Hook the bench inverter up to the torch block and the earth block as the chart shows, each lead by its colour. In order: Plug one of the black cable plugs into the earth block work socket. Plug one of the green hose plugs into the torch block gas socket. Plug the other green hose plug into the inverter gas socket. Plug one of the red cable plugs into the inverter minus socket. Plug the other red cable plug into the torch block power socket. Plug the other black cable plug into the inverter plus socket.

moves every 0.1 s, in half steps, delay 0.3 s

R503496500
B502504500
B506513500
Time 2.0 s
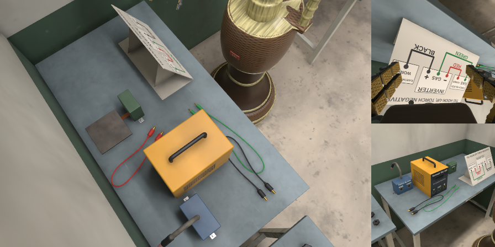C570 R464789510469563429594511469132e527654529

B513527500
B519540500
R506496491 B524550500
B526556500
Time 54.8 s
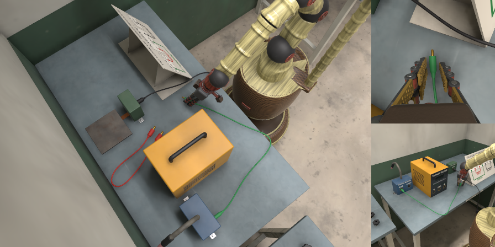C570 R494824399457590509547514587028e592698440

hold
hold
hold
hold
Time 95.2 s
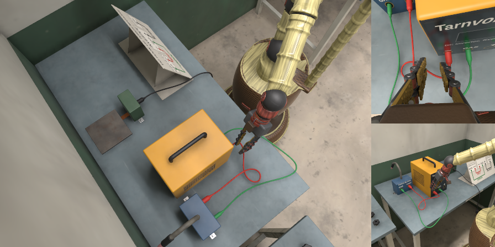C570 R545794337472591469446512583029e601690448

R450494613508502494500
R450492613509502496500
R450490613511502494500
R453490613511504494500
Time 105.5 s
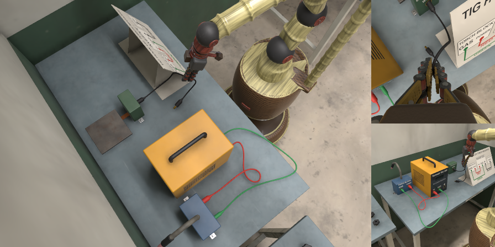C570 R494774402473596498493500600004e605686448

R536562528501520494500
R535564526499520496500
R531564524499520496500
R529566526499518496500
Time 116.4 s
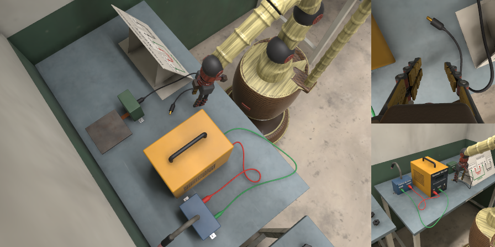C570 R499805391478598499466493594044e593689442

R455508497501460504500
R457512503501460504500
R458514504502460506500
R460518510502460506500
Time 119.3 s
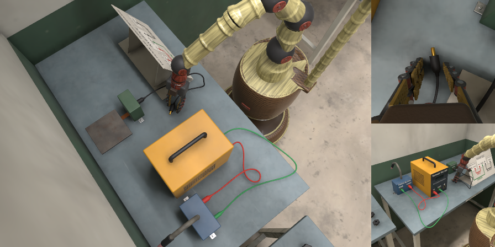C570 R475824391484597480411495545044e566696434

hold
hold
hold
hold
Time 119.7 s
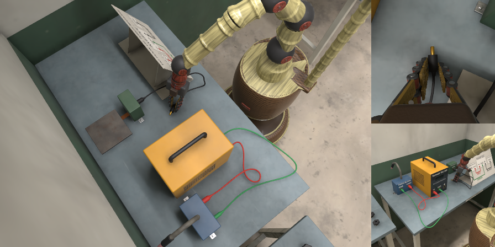C570 R475825391484597480411495545021e566696434

hold
hold
R507484500500502500500
R519466496500508500500
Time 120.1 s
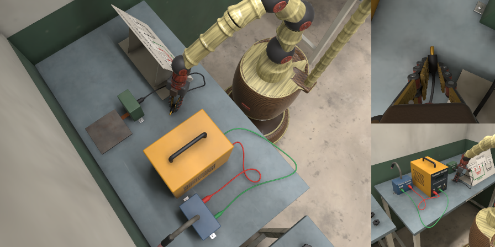C570 R475825391483597480411494545020e567696434

R539448488501516502500
R561444484503522500500
R578448481502526499500
R587458482499528496500
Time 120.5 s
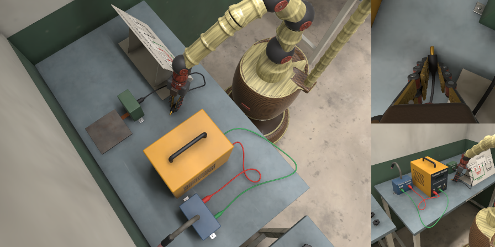C570 R476822391483597480412494547020e569695435

R594470485498526494500
R598482487498524494500
R600492487496522495500
R598496484496520495500
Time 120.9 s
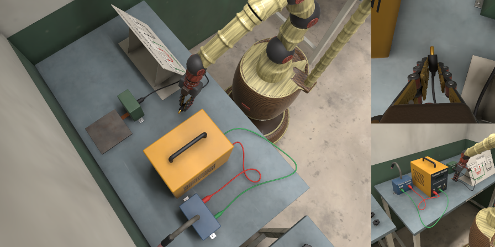C570 R490813387480597484422493562020e584690438

R596502478496518495500
R593506467497516492500
R584512459497514492500
R571512451498510494500
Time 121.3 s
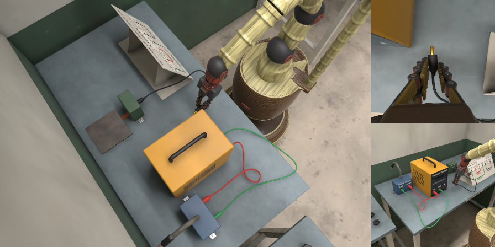C570 R512810383479597486433496574020e600688446

R551512451498508497500
R530508457498504497500
R506504465
R488500474
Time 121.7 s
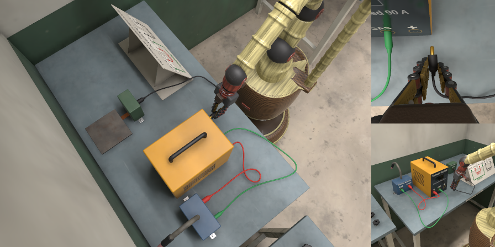C570 R526813376480597487440498580020e601689448

R488498487
hold
R500496503
hold
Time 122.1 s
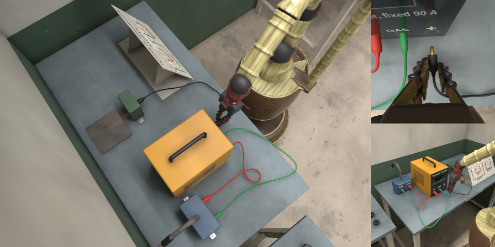C570 R528814368481597487441499581020e598689444

hold
hold
hold
R496498501
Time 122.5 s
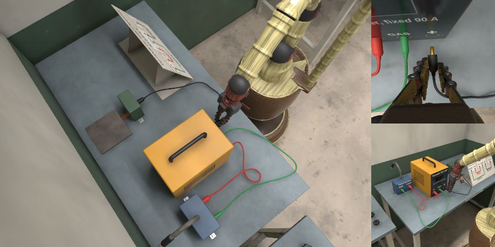C570 R528814367481597486441500581020e598689443

R492498499
R490498497
R490498497500502500500
R489496496
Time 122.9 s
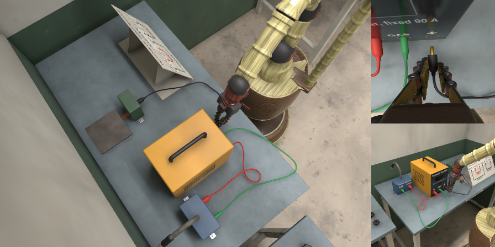C570 R527814367481597487441500581020e597689443

R489496496
R491498494
R492498496
R492496496
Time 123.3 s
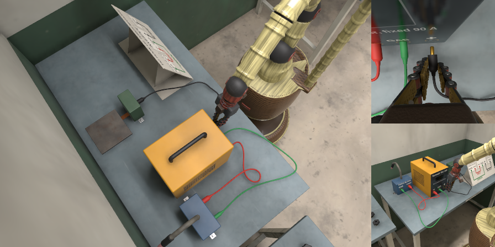C570 R525814366481597487442500581020e596689441

R490496497
R489496496
R491498494
R491496494
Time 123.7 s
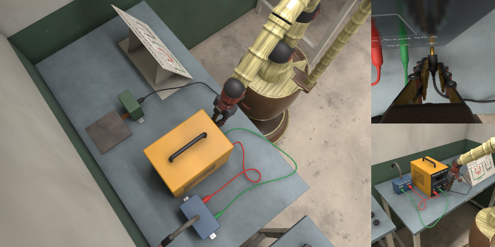C570 R523814364481597487442499581020e594689439

R491498494
R490500493
R487500492
R488500494
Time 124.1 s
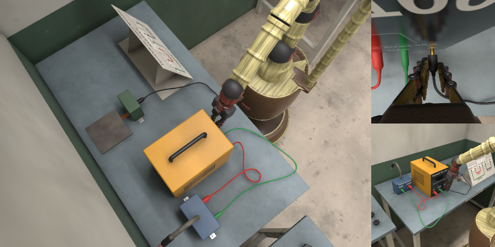C570 R521814363481597487442499581020e593689438

R488500494
R486500491
R484500489
R483500488
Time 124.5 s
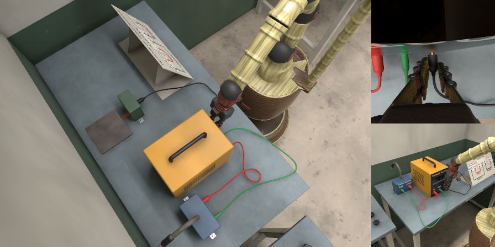C570 R520814362481597487442500581020e591689436

R484500489
R483500488
hold
hold
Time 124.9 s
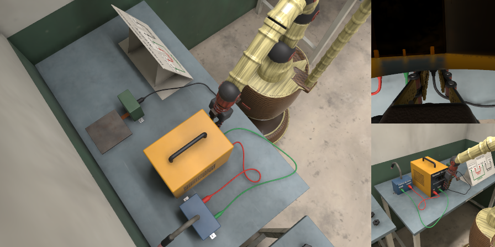C570 R519814361482598488442499581019e590690435

R492500496
R501500502
R502500503
R502498503
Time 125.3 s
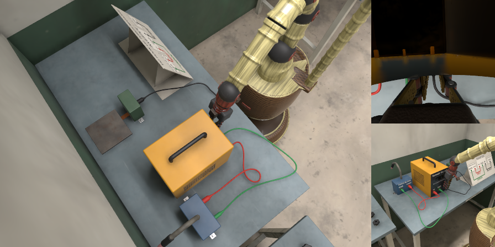C570 R519814361482598488442499581019e589690434

hold
hold
R504498505
R505498506
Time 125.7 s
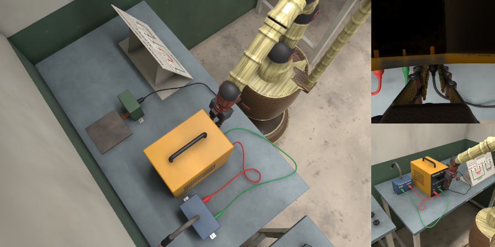C570 R519815361481597487442500581019e591690436

hold
hold
R502496503500500500500
hold
hold
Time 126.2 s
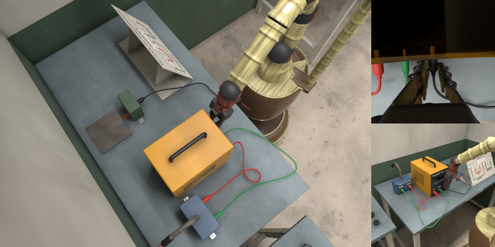C570 R519815362480597486442500581019e591689437

hold
R502496503500500500511
hold
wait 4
R498498501
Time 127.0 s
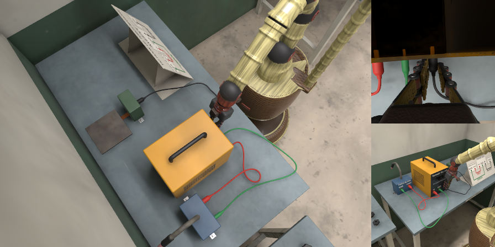C570 R519815362480597487442500581021e591690437

hold
R501490504
R509474508
R515456514498500501540
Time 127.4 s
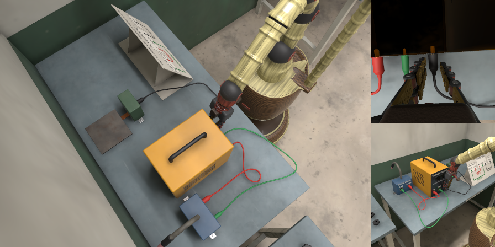C570 R519814362480597487442499581031e591689436

R523442520495500506540
R530430527490500510540
R542422536486500515540
R549418541484500519540
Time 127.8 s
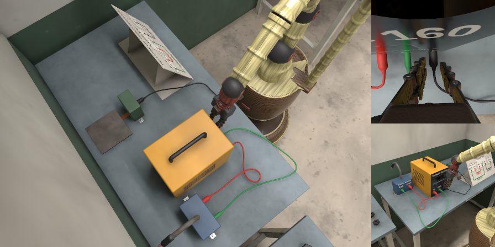C570 R521809363480597486442500581031e594689440

R553418543484500519540
R551420541484500519540
R549424538488500517540
R542432536489500516540
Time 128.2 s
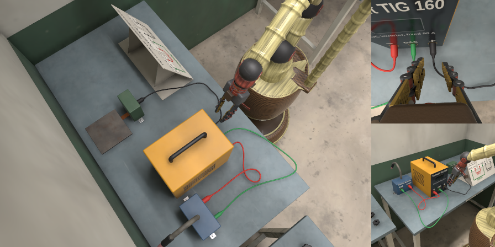C570 R530794370468592477442500581043e610689458

R530446527493500510540
R520466517496500505540
R509484508500500500540
R501494502502500499540
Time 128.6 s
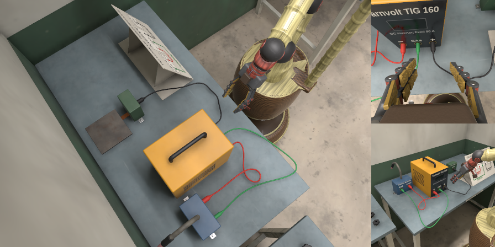C570 R540779377456584468442500581083e625697485

hold
hold
hold
hold
